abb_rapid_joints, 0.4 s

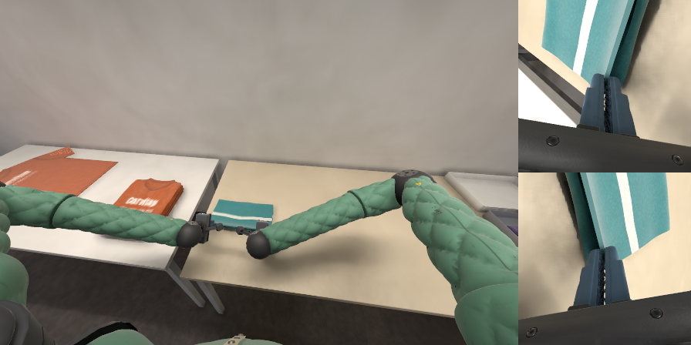R joints 73 21 -118 125 17 -92 27, 557 51 45, 68 1 -73, 73 1 68, 4. L joints 73 65 -120 134 1 -66 12, 559 292 46, 68 0 -73, -73 0 -68, 4. Torso joints 778. Base. Camera 146 16 745, 75 10 -66, 13 -99 0
T_ROB_R: MoveAbsJ [73.5,20.5,-117.5,124.5,17.5,-92.1,27.3], vmax, fine, tool0;
T_ROB_R: g_MoveTo 3.7;
T_ROB_L: MoveAbsJ [73.0,65.5,-120.4,134.5,1.4,-65.6,11.6], vmax, fine, tool0;
T_ROB_L: g_MoveTo 3.8;
Set_torso [777.8];
Set_base [0.0,0.0,0.0];

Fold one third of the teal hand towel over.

T_ROB_R: MoveAbsJ [73.4,20.5,-117.6,124.7,17.3,-92.4,27.4], vmax, fine, tool0;
T_ROB_R: g_MoveTo 17.7;
T_ROB_L: MoveAbsJ [73.0,65.6,-120.4,134.6,1.4,-65.5,11.6], vmax, fine, tool0;
T_ROB_L: g_MoveTo 17.8;
Set_base [0.0,0.2,0.0];
